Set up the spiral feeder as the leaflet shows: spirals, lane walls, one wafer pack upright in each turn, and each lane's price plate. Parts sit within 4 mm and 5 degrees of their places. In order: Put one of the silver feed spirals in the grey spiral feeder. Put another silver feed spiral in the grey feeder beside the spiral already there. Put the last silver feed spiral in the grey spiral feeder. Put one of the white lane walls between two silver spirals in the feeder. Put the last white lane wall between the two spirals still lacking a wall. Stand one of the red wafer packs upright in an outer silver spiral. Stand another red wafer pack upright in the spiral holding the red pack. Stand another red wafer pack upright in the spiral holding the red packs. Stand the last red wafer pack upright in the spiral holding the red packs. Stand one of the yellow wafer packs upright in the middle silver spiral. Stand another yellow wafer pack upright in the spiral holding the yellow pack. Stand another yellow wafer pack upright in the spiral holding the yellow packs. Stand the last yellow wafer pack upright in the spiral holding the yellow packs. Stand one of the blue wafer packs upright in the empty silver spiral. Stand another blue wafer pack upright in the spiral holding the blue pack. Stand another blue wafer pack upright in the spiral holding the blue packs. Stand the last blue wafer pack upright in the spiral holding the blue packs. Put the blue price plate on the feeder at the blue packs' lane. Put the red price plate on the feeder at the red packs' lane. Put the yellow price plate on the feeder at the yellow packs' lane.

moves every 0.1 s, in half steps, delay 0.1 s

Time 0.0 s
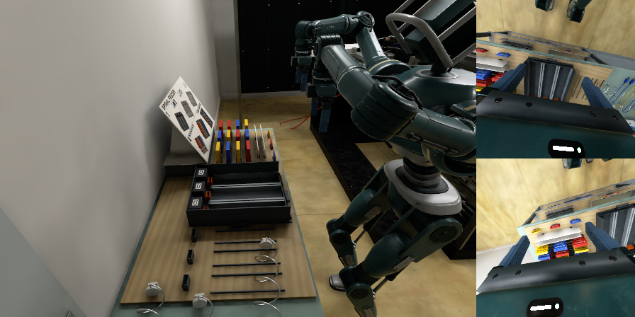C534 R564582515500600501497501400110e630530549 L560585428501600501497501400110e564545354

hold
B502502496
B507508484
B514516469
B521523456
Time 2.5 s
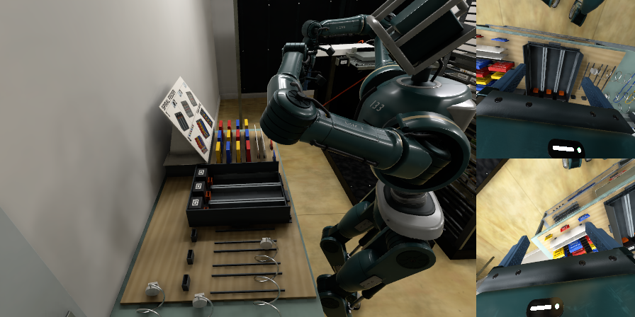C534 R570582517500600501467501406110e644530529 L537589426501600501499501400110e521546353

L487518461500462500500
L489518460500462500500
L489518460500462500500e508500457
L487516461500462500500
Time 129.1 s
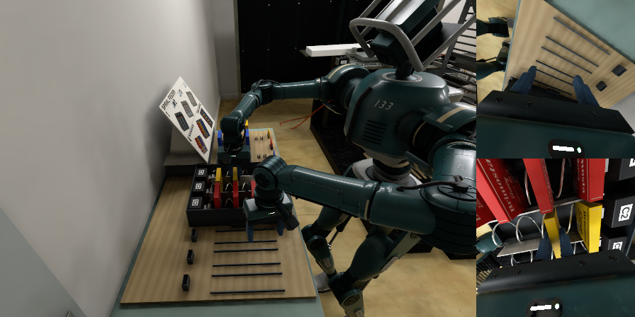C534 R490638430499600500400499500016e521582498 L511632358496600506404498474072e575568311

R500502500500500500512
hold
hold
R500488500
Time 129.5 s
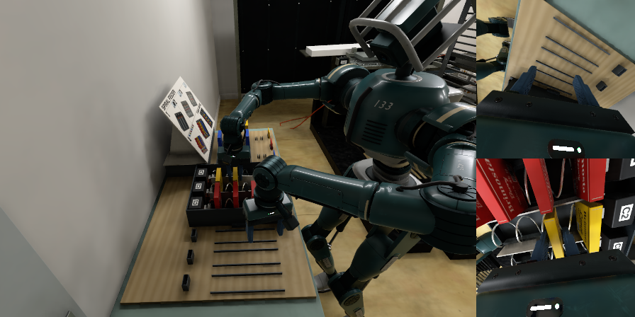C534 R490638430499600500400499500028e521582498 L511633358496600506404498474072e575568311

R500468500
R501448509
R503434527
R506444555
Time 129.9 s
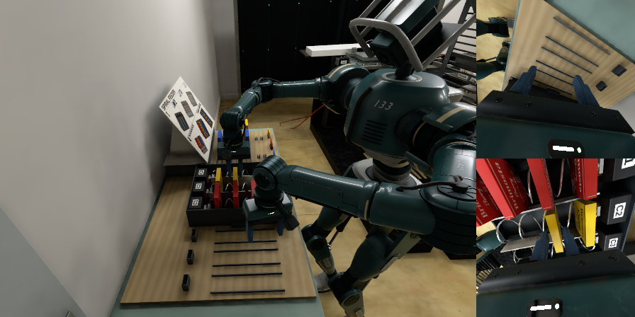C534 R490630431499600500400499500028e522578500 L511633358496600506404498474072e575568311

R511474585
R512494606
R513500610
R513500607
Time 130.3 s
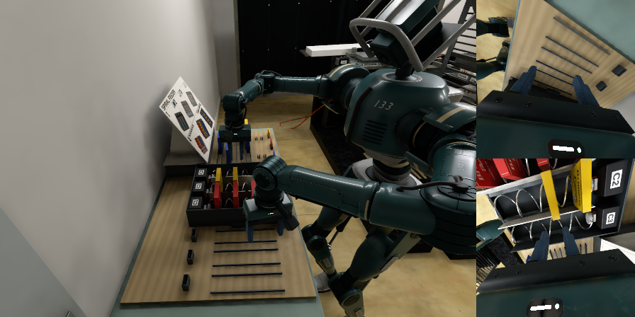C534 R492625450499600500400499500028e528577519 L511632358496600506404498474072e575568311

R513500607
R513500607
R514500609e560496573
R513500607502500499505e565494565
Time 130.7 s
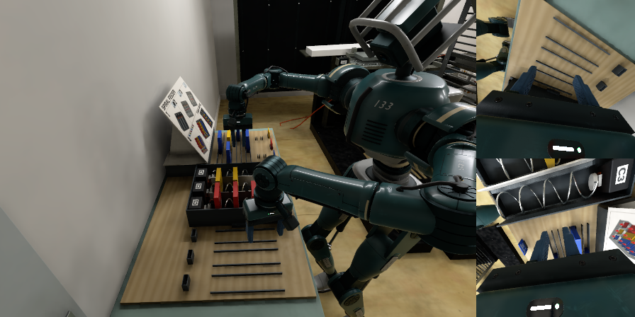C534 R496625477499600500400499500028e541577536 L511633358496600506404498474072e575568311

R512500608e565496558
R512500608
R513502607500500500497
R512500608
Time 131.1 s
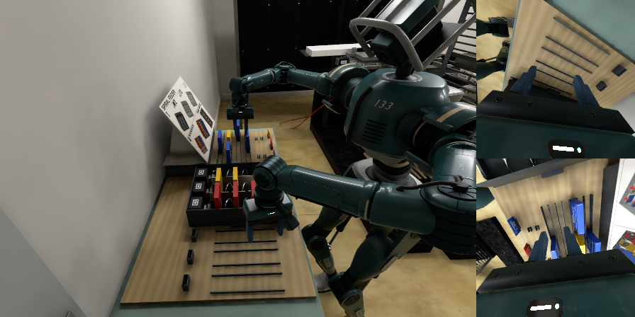C534 R498625497499600500400499499033e555576549 L511632358496600506404498474072e575568311

R513500610
R513500607
R513500607
R513500607
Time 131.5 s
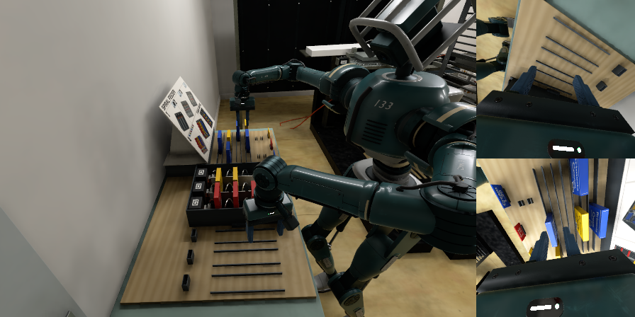C534 R500625521499600500400499499030e569576555 L511632358496600506404498474072e575568311

R513500610502500499504
R512502608
R512506606
R511518585500502500497
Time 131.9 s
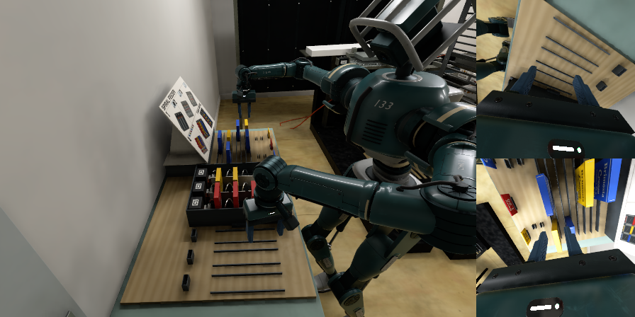C534 R503625544500600500400500499034e577576558 L511632358496600506404498474072e575568311

R507534548
R502534518502500499500
hold
R500504500
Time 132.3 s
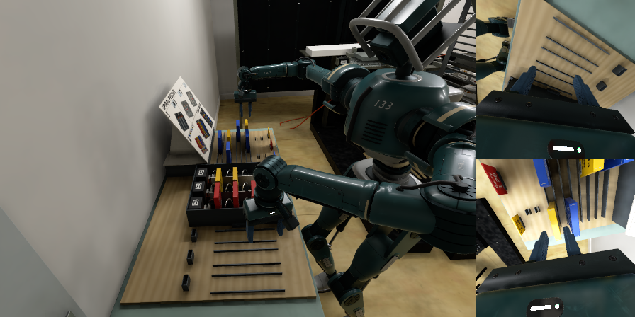C534 R504631553500600500400500500031e579576559 L511633358496600506404498474072e575568311

hold
hold
hold
R502516499
R502534499
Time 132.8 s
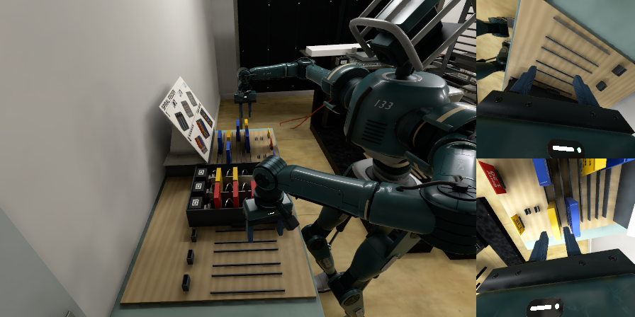C534 R504633553500600500400500500031e579576559 L511632358496600506404498474072e575568311

R502548499
R500552500
R500548500
R500538500
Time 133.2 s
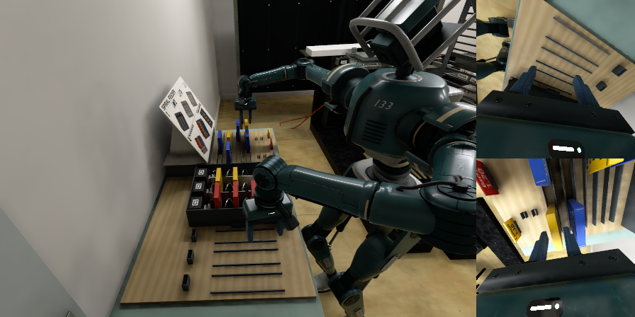C534 R504643553500600500400500500031e578576558 L511632358496600506404498474072e575568311

R500522500
R500508500
hold
hold
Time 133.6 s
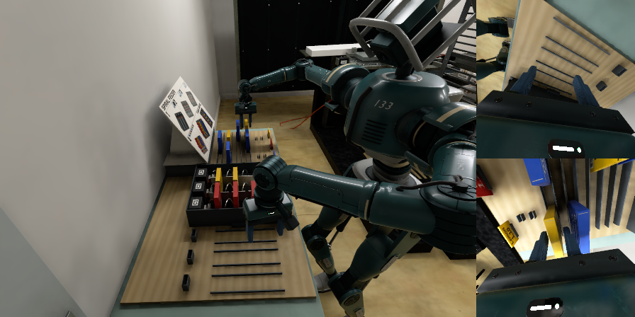C534 R504646553500600500400500500031e577577558 L511632358496600506404498474072e575568311

R500498500498500501482
hold
R500500500
hold
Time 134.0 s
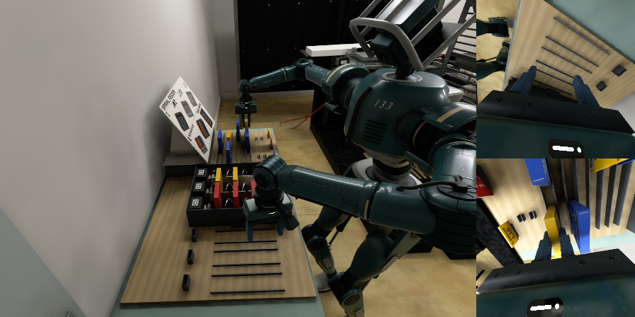C534 R504646553500600499400500500016e578576558 L511632358496600506404498474072e575568311

R500498500
R500480500500500500496
R500456500
R500430500
R500412500
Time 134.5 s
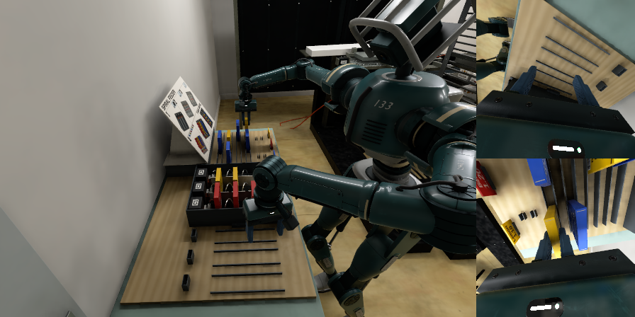C534 R504640553500600499400500500016e579576559 L511632358496600506404498474072e575568311

R500402496
R498402485
R498426452
R498454418
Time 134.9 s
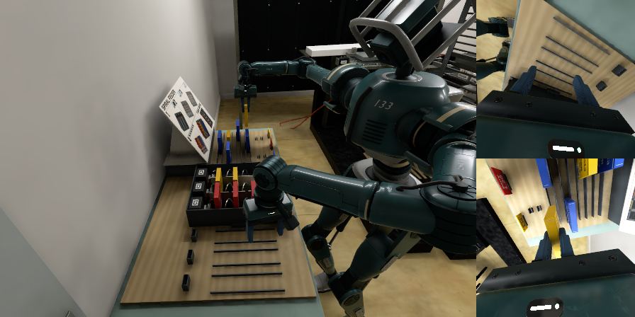C534 R504619551499600499400499500016e578575559 L511632358496600506404498474072e575568311

R500480398497500499500
R501496393496500500500
R502502390496500500500
R500504391494500499500
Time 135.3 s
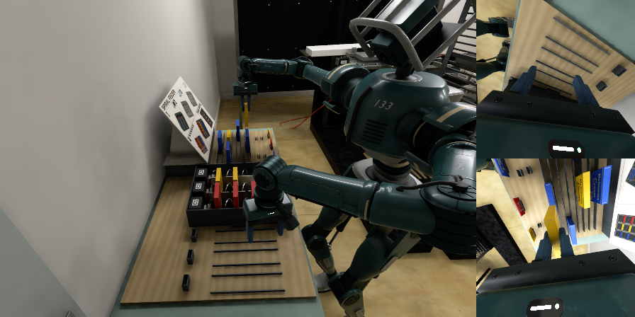C534 R505615529499600498400499500016e572576557 L511632358496600506404498474072e574568311

R500504391494500499500e456496483 Le501500502
R499502390496500500500e451494479
R499500390497500502500e445494473
R502504390496500500500e440498469
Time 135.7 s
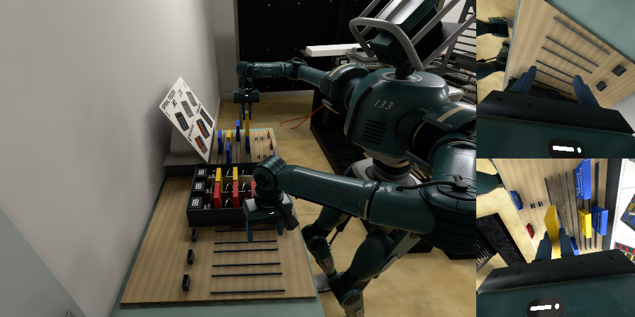C534 R505616505499600496400499500016e562575552 L511633358496600506404498474072e574568311

R501502393496500500500e440496465
R501502393494500499500
R500502391
R499502390496500500500
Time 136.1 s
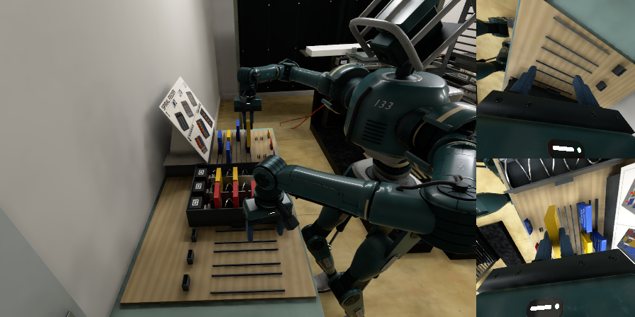C534 R505616482500600493400500500016e548575543 L511632358496600506404498474072e574568311

R498502392
R499502394496500500500e440496439
R501502393e443492432 Le500502500
R501502393496500500500
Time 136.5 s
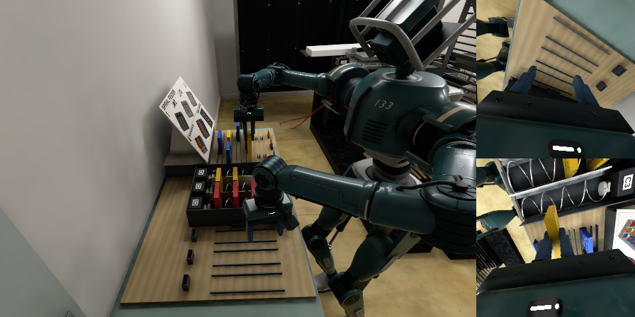C534 R505617459499600491400499500016e534574529 L511632358496600506404498474072e574568311

R500506396
R500510406
R502518425
R501516445
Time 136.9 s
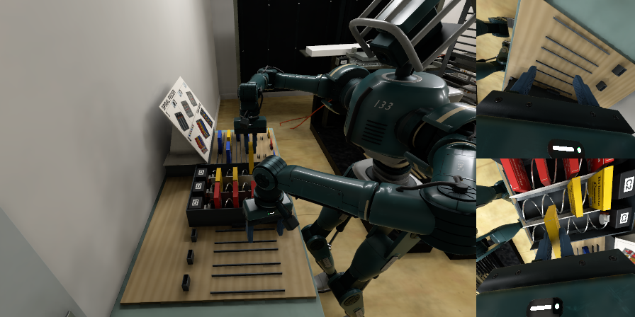C534 R506619436499599490400499500016e525574513 L511632358496600506404498474072e575568311

R500514469
R500514488
hold
hold
